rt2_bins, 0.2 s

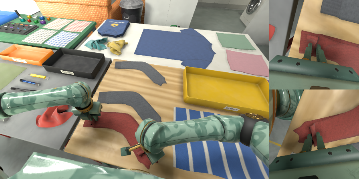R 232 -19 867, 1 1 -100, 73 68 1, 16. L 329 254 867, 1 0 -100, 16 -99 0, 16. Base. Head 10 52. Camera 127 13 1405, 61 11 -79, 17 -99 0

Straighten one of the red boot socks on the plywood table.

0 128 128 128 128 128 128 217 128 128 128 128 128 128 218 128 128 128 128 128
